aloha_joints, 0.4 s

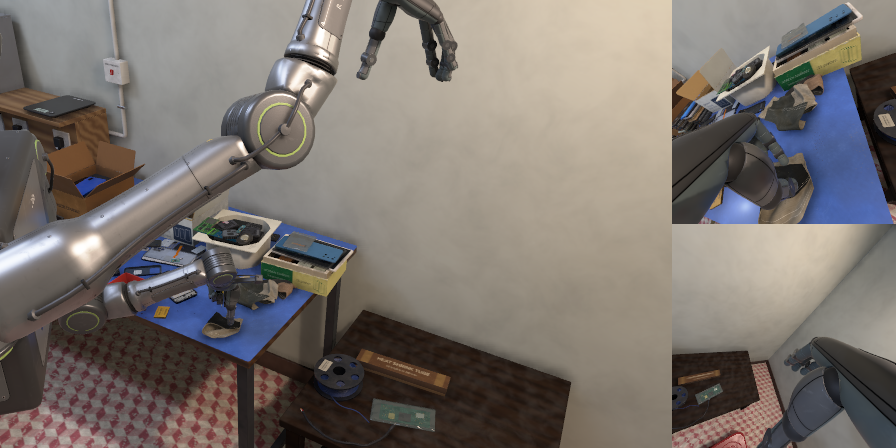R joints 112 5 46 11 -116 27, 739 33 818, 0 0 -100, 100 0 0, 114, tips 18 -13 147, 25 124 148, 5 125 149, -15 125 145, -33 123 122. L joints 5 13 105 -19 -101 71, 507 433 41, -2 -7 -100, -25 -96 7, 10, tips 17 -35 148, 18 -76 149, 8 -51 87, -12 -48 75, -25 -46 69. Torso joints 843. Camera 302 -856 1054, 31 82 -48, 94 -32 7
[0.093, 0.229, 1.828, -0.334, -1.765, 1.246, 0.09, 0.017, -0.035, 0.148, 0.018, -0.076, 0.149, 0.008, -0.051, 0.087, -0.012, -0.048, 0.075, -0.025, -0.046, 0.069, 1.947, 0.095, 0.798, 0.194, -2.027, 0.469, 1.00, 0.018, -0.013, 0.147, 0.025, 0.124, 0.148, 0.005, 0.125, 0.149, -0.015, 0.125, 0.145, -0.033, 0.123, 0.122, 0.843]

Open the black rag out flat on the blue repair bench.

[0.083, 0.184, 1.841, -0.409, -1.742, 1.214, 0.11, 0.017, -0.035, 0.148, 0.018, -0.077, 0.149, 0.007, -0.052, 0.089, -0.012, -0.048, 0.078, -0.025, -0.046, 0.071, 1.947, 0.095, 0.799, 0.194, -2.027, 0.470, 1.00, 0.018, -0.013, 0.147, 0.025, 0.124, 0.148, 0.005, 0.125, 0.149, -0.015, 0.125, 0.145, -0.033, 0.123, 0.122, 0.843]
